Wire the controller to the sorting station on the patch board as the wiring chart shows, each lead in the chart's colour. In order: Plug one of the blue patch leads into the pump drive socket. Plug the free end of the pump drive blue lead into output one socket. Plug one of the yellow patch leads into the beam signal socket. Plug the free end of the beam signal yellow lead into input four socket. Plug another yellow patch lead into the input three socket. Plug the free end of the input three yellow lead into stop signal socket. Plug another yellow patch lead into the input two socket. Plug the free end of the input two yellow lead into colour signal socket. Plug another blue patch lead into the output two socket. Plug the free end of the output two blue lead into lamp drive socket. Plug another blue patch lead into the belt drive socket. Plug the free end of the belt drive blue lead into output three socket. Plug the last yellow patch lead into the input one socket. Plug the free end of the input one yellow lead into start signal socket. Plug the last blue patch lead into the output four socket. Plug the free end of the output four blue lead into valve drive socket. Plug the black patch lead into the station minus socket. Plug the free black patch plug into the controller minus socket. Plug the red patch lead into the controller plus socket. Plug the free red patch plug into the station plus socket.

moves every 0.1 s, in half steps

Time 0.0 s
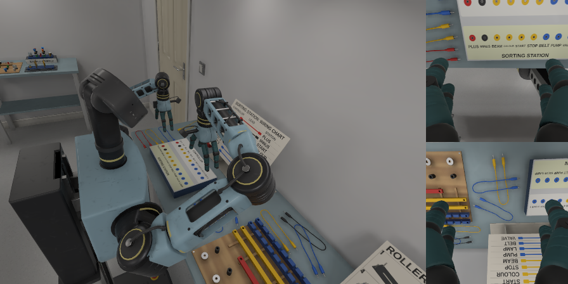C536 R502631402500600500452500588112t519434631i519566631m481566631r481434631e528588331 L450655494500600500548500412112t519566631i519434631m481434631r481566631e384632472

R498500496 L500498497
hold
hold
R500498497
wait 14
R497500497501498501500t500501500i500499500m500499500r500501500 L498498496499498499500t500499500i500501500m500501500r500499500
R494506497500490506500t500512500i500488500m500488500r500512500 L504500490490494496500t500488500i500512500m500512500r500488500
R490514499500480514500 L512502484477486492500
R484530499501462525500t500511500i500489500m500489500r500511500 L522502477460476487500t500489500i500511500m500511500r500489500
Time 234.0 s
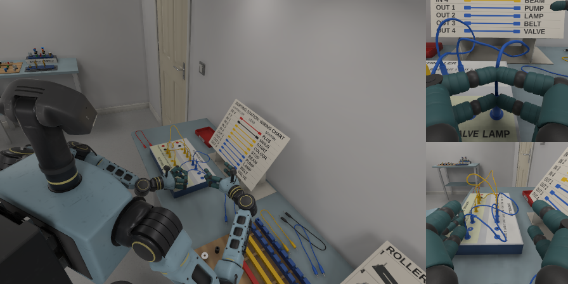C536 R518670425451507587587500550084t519450631i519550631m481550631r481450631e517679307 L487694440587507549550500413000t519505609i519494609m481493609r481506609e370660424

R496498499 Lt500509500i500492500m500493500r500507500
Lt500510501i500490501m500491500r500509500
Lr500509502
Lt500503501i500495501r500505501
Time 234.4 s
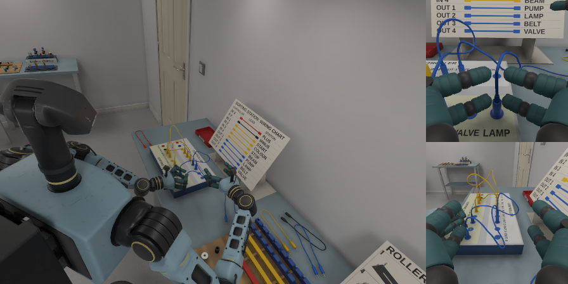C536 R518670425451507587587500550084t519450631i519550631m481550631r481450631e517679307 L487694440587507549549500413013t519515609i519486609m481486609r481515609e369660424

Li500499500m500499500r500501500
L496500499t500506500i500494500m500494500r500506500
L491498495t500515504i500485504m500486504r500514504
Rt500505500i500494500m500495500r500506500 L486498492t500525515i500473519m500473519r500527519
R496498499499498499500t500511491i500488489m500488489r500513489 L478496488t500523520i500475521m500475521r500525521
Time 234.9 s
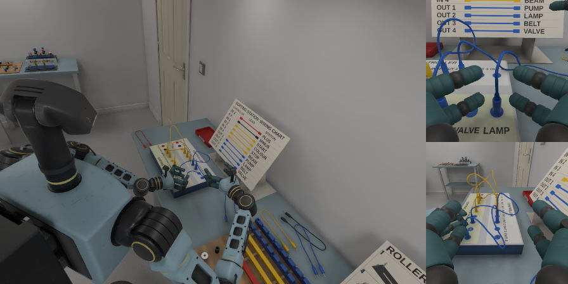C536 R518670425451507587587500550083t519450631i519549631m481549631r481450631e517679307 L486694440587507549549500413038t519528615i519473615m481474615r481526615e369660424

R493498499t500511489i500488488r500513488 L474494487
R490498499497498497500t500509494i500491497m500491497r500509497 L471492484i500491507m500491507r500509507
R489498498497498497500t500512499i500482496m500482497r500518496 L468488481t500504503r500504503
R487496499497496497500t500502499i500498500m500498499r500501500 L464486480i500498501m500498501e472490504
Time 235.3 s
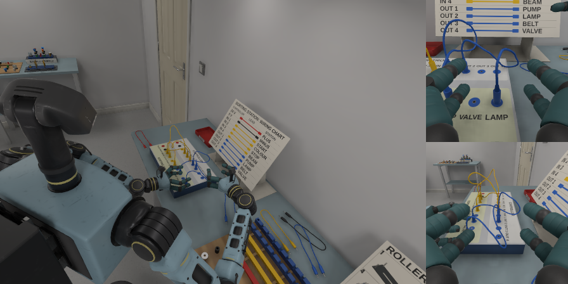C536 R517670425450509586586500551055t519464623i519535624m481536625r481465624e517679307 L481693437587507549550500413072t519544630i519455631m481455630r481545631e364660424

R486496498497496497500t500508497i500487495m500487495r500513495 L458484477t500502501e469488504
R484496499496494496500t500513494i500481491m500481491r500519491 L454480476
R482496499494494495500t500497497i500506497m500506497r500494497 L448476470
R479494499493494493500t500498499i500503499m500502499r500497499 L441470466
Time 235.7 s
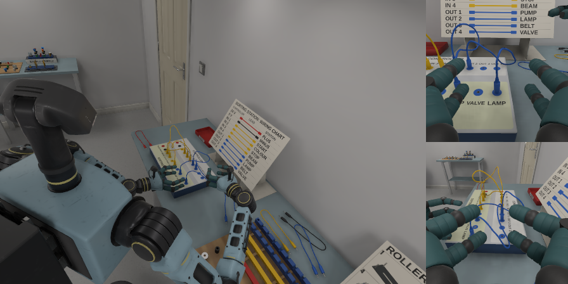C536 R515669425447512584585499553029t519474619i519520618m481521619r481480618e519677308 L473690433587507549550500413076t519546631i519454631m481454631r481546631e357657425

R479494499493494493500t500489500i500516501m500516500r500483501 L434462462
R476494499491492492500 L425452457
R474494498488492492500 L422442457503500500500
R473494499487492490500i500504500 L447446475517502497500e449474493
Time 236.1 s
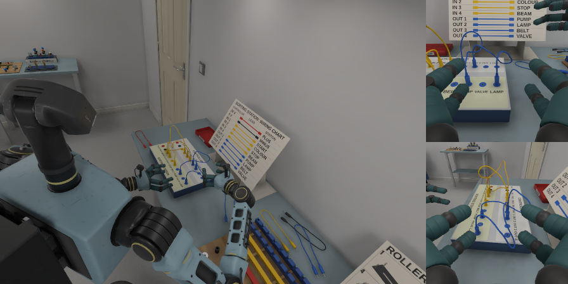C536 R511669425444519581582498557054t519464619i519535619m481535619r481465619e522675308 L461682426587507549549500413076t519546631i519454631m481454631r481546631e345654423

R472492498487492490500r500499500 L477456501535506492500e477480501
R470494499487490488500 L499474524559512487500
R470494499487490488500 L502492532575516485500
R467492500485492486500 L494502530586518485500
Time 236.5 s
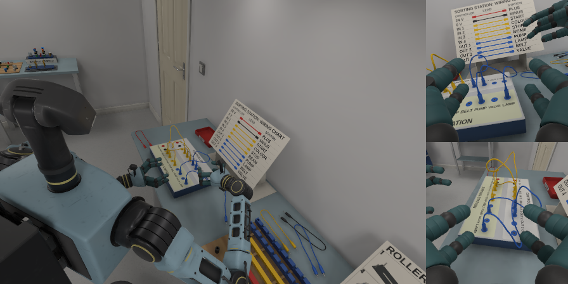C536 R506668425442529576579498562056t519464619i519536619m481536619r481464619e527671310 L459676428589488544545524414076t519546631i519454631m481454631r481546631e342651423

R463492498483494486500 L485506524592518485500e517500508
R462492497481494485500 L482506522593516483500e526496513
R462492497483496486500 L481504520593514483500e534494516
R463492498483498486500 L482504519593514483500
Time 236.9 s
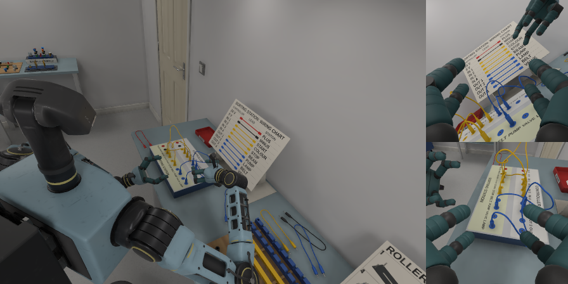C536 R499667425442542570577498564056t519464619i519536619m481536619r481464619e531666313 L456676432590461520542563435076t519546631i519454631m481454631r481546631e346651425

R460492498483500486500 L482502519593512483500
R459492497483500486500 L481500518593512483500
R459490497484502488500 L482500516591512482500e544494514
R460490498486504489500 L482498516591512482500e549492516
